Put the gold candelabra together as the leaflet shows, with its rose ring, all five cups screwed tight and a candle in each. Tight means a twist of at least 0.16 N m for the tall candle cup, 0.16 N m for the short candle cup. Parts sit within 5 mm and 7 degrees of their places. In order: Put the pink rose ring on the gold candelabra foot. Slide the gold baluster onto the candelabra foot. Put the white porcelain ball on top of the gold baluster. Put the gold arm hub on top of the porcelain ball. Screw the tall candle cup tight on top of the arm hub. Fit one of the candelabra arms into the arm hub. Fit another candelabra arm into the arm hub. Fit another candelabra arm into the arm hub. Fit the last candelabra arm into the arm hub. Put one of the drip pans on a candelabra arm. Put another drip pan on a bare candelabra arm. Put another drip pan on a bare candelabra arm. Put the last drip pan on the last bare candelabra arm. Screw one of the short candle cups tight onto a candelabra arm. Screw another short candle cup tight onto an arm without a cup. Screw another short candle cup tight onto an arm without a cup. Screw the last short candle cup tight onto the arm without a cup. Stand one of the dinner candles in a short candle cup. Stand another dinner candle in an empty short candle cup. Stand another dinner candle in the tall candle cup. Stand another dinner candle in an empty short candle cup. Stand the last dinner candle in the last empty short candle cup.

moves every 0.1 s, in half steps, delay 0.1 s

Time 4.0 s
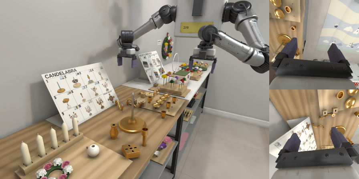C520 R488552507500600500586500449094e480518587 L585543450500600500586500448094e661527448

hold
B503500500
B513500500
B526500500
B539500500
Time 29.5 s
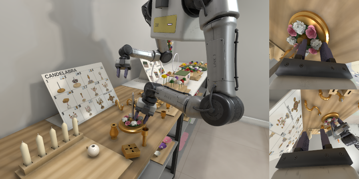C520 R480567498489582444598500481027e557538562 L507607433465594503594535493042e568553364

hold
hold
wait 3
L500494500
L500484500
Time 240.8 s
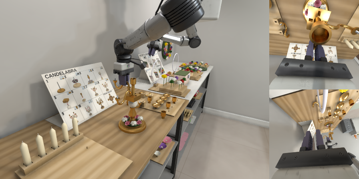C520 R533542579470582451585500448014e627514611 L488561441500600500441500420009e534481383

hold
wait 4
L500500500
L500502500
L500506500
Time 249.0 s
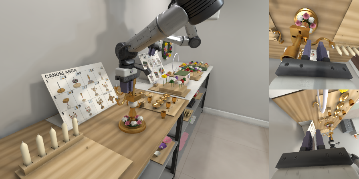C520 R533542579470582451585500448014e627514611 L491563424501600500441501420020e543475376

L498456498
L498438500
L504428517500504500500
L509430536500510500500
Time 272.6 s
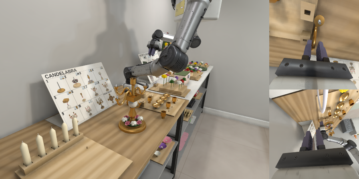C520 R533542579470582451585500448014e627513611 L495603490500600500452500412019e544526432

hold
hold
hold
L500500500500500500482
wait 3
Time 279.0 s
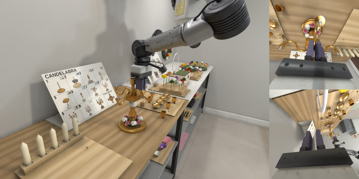C520 R533542579470582451585500448014e627514611 L507561426499600498440497420009e563486375

L500508500
L500508500
L500508500
L500508498
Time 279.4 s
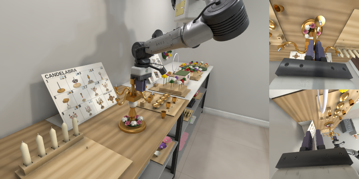C520 R533542579470582451585500448014e627514611 L507563427498600498440497420009e563487375

L500510498
L498510500
L498508500
L498506500
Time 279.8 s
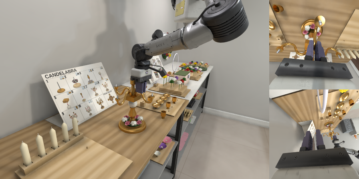C520 R533542579470582451585500448014e627514611 L507565426499600498440497420009e563488376

L498506500
hold
L500500500
L500500500500500500500
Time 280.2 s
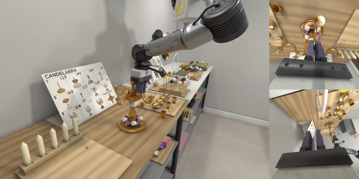C520 R533542579470582451585500448014e627514611 L507565426498600498440497420009e563487376

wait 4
L500500502500500500515
L500500502500500500511
hold
hold
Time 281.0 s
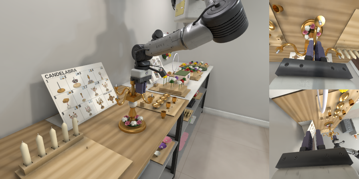C520 R533542579470582451585500448014e627514611 L507565427498600498440497420016e563488376

hold
hold
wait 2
L500490498500500500540
L503478496500500500540
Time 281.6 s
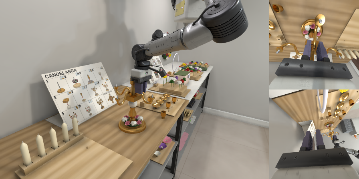C520 R533542579470582451585500448014e627514611 L507565427498600498440497420020e563487376

L507460493500500500540
L513446494500502500540
L523444505500508500540
L534456519500518500535
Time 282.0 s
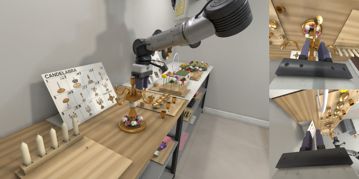C520 R533542579470582451585500448014e627514611 L509556426498600498439497421038e564480372

L542476532500526498500
L547492539500532498500
L548500543500534498500
L550500546500536498500
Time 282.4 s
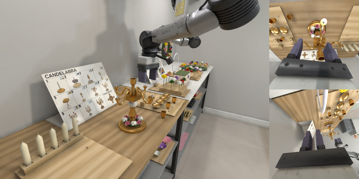C520 R533542579470582451585500448014e627514611 L518552432499600498425498434068e565479371

L548502547500536500500
L544504547500534500500
L539510550500534498500
L533516551500534498500
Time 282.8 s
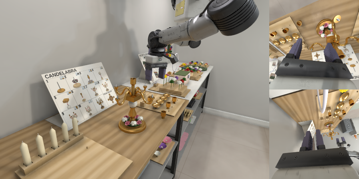C520 R533542579470582451585500448014e627514611 L527552442498600498411498454068e566485374

L524522554500534498500
L520528556500534498500
L514532557500534500500
L512534558502536500500
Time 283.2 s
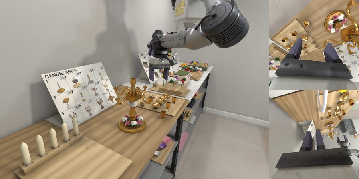C520 R533542579470582451585500448014e627514611 L532557453499600499403499478068e564496381

L510534556500536498500
L508536556500534498500
L510536556500534500500
L510536554500534500500
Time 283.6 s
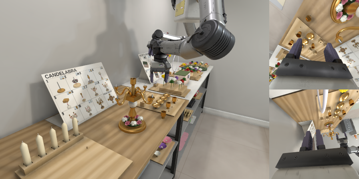C520 R533542579470582451585500448014e627514611 L534564464500600499400500502068e561506390

L509542548500532500500
L506552543500528498500
L505566535
L502578529502506500500
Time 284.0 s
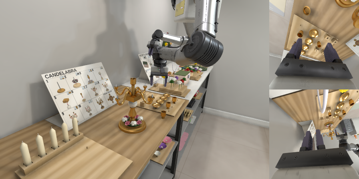C520 R533542579470582451585500448014e627514611 L536574474500600499403500524068e559513399

L503586521
L502588516
L502580514
L502570514
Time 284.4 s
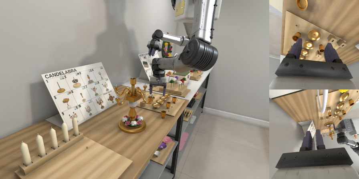C520 R533542579470582451585500448014e627514611 L536592478500600500403500525068e560519406

L501550510
L499532506
L500514502
hold
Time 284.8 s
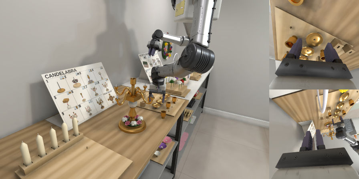C520 R533542579470582451585500448014e627514611 L536601480500600500403500525068e561522410

hold
hold
hold
L498516500
L498534500
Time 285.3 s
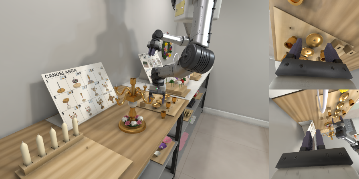C520 R533542579470582451585500448014e627514611 L536602480500600500403500525068e561522410

L498544500
L500540500
L500524500
hold
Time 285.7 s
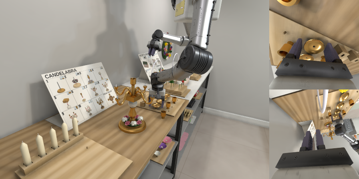C520 R533542579470582451585500448014e627514611 L536610480500600500403500525068e561524413

hold
hold
L500500500498500500494
hold
L498500500500500500500
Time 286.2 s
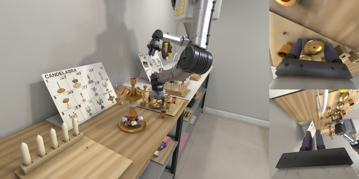C520 R533542579470582451585500448014e627514611 L536610480500600499403500525063e561524414

L498500500500500500494
hold
L500500500500500500494
hold
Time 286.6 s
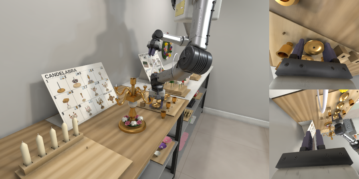C520 R533542579470582451585500448014e627514611 L536610480500600499403500525057e561524414

L502500500500500500494
hold
hold
hold
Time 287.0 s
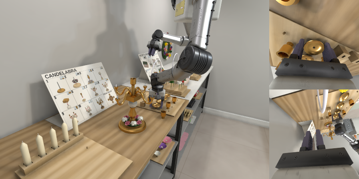C520 R533542579470582451585500448014e627514611 L536610480500600499403500525057e561524414

hold
L500490500
L500478500
L498458498
L496440497
L496422497
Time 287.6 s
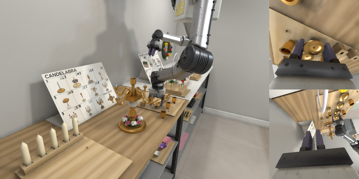C520 R533542579470582451585500448014e627514611 L536604480500600499403500525057e561522410

L499412496
L499408490
L500408486
L501410482
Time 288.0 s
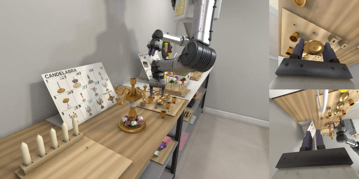C520 R533542579470582451585500448014e627514611 L535586479500600499403500525057e560517403

L501410478
L500410476
L500410474
L498412469
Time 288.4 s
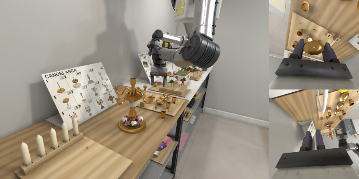C520 R533542579470582451585500448014e627514611 L535567474500600499403500525057e558511396

L494420459
L484438441
L477458426
L470478417
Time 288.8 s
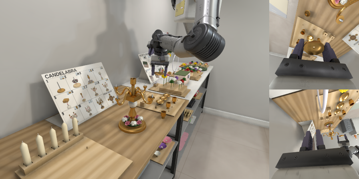C520 R533542579470582451585500448014e627514611 L533553465500600499403500525057e557500385

L466488412
L466492412
L466490412
L466490412
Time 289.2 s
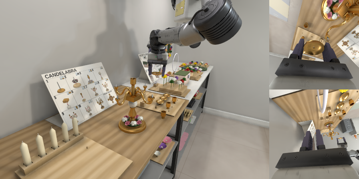C520 R533542579470582451585500448014e627514611 L527550447500600499403500525057e560483374

L464490412
L466492412
L464492414
L455496423
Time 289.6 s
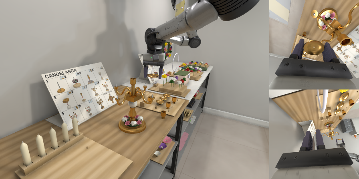C520 R533542579470582451585500448014e627514611 L520548429500600499403500525057e563467367

L441500433
L427506447
L419512460
L413516471
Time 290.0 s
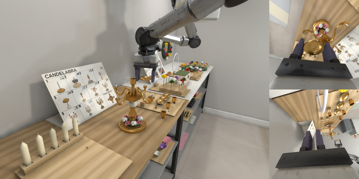C520 R533542579470582451585500448014e627514611 L507549416500600499403500525057e561467368

L412518477
L412520479
L418526482
L437542487
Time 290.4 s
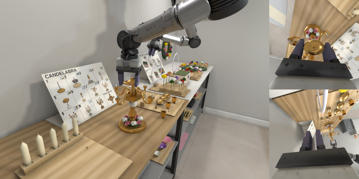C520 R533542579470582451585500448014e627514611 L490553411500600500403501525057e553476373

L458554494
L480548499
L490530501
L496514499
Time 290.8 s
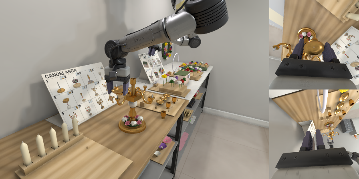C520 R533542579470582451585500448014e627514611 L482562410500600499403500525057e549483377

hold
hold
hold
hold
hold
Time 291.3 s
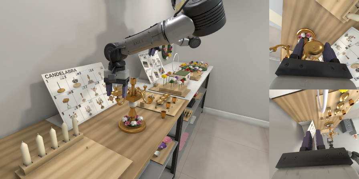C520 R533542579470582451585500448014e627514611 L481563410500600499403500525057e549484377

hold
L500502500
L500506500
L502508502
L502508502
L500508500
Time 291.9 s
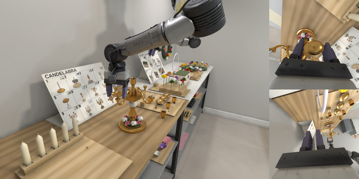C520 R533542579470582451585500448014e627514611 L482564410500600499403500525057e549484378

L500510498
L500510500
L502508500
L500508500
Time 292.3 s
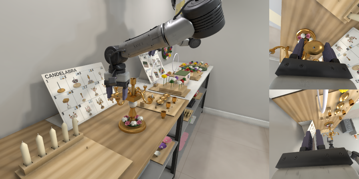C520 R533542579470582451585500448014e627514611 L482566410500600499403500525057e548485378

L500508500
L500510500
L500508500
L500506500
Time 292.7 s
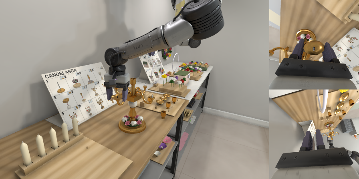C520 R533542579470582451585500448014e627514611 L482568410500600499403500525057e548486379

hold
L500504500
hold
L500500500
